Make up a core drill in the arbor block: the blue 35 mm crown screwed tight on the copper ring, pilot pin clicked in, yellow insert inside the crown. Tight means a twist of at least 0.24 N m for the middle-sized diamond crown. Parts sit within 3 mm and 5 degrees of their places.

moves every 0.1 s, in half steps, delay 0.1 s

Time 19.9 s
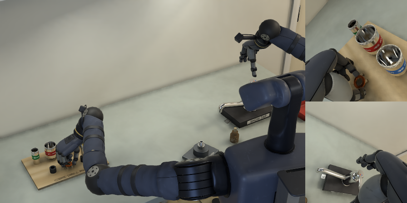C532 R589731673500600500478500597096t515488623i521606624m504606625r487607622l472604602e661713615 L420802620500600500595500531013t515473624i515434626m506456572r490460564l478461558e458759548

Lm501500497r500500497l501499498
L502494500m500500497r500500497l500500498
L500486500m500500497l500500498
L500470502
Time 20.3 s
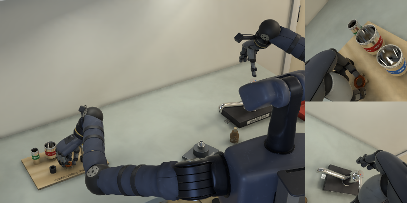C532 R589731673500600500478500597096t515488623i521606624m504606625r487607622l472604602e661713615 L420802620500600500595500531013t515473624i516435625m507456569r490460561l479460555e458759548

L500456500t500494499i500506499m500499498r500499499l500499499
L510440500500502500500e490474500
L523426501500506500500
L545430505500514500500r500499499
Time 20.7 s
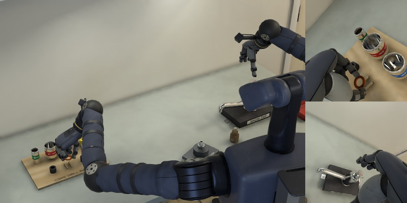C532 R589731673500600500478500597096t515488623i521606624m504606625r487607622l472604602e661712615 L421791620500600500596500529014t515474625i515435626m507456566r490459560l478459554e456754548

L568448510498520500500
L583470512498524500500
L590484515500526498500e502504501
L592492512500526498500e499496502
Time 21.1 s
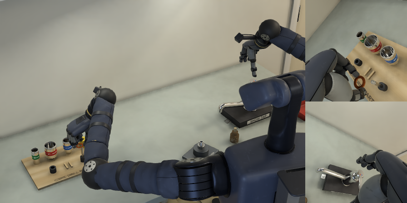C532 R589731673500600500478500597096t515488623i521606624m504606625r487607622l472604602e661712615 L436781622499600500599501514014t515473625i515435626m507455566r490459559l478459554e456754548

L595496510500528500500e497488503
L595502510500530500500e499490506
L594504514500530498500e505496511
L594504514500532498500e511504518
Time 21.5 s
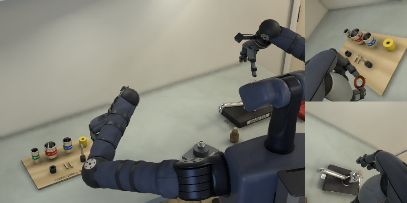C532 R589731673500600500478500598096t515488623i521606624m504606625r487607622l472604602e661713615 L457781625499600500600501493014t515473625i515435626m507455566r490459559l478459554e456753550

L594504514500532498500e516508523
L596504513500532498500e516504525
L596502513500532498500e511484526
L596500513500532500500e508466531
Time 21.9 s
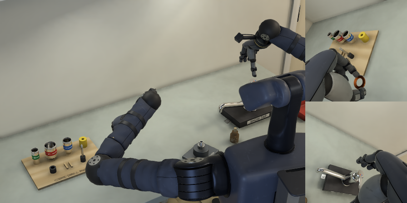C532 R589731673500600500478500597096t515488623i521606624m504606625r487607622l472604602e661712615 L475782627500600500596500472014t515473625i515435626m507455566r490459559l478459554e459754553

L596498511500532500500e508458533
L595500510500532498500e513458536
L595504510500532498500e522476538
L594504512500532498500
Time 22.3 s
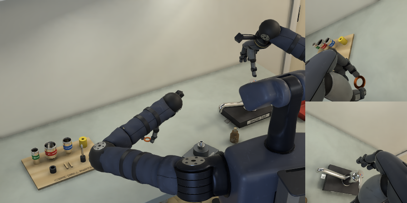C532 R589731673500600500478500598096t515488623i521606624m504606625r487607622l472604602e661713615 L498782630499600500585501447014t515473625i515435626m507455566r490459559l478459554e462745563

L592502514500530498500
L592502514500530500500
L596502513500530500500
L596500513502528500500e545500542
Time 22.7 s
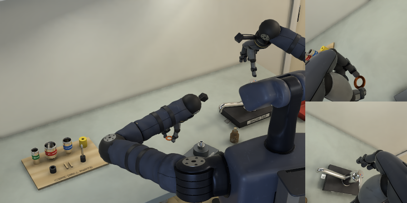C532 R589731673500600500478500597096t515488623i521606624m504606625r487607622l472604602e661713615 L516783633500600500573500431014t515473625i515435626m507455566r490459559l478459554e469746569

L594500512502526500500e547500540
L587502510500522498500e546500536
L577502510500518498500
L555506507500514500500
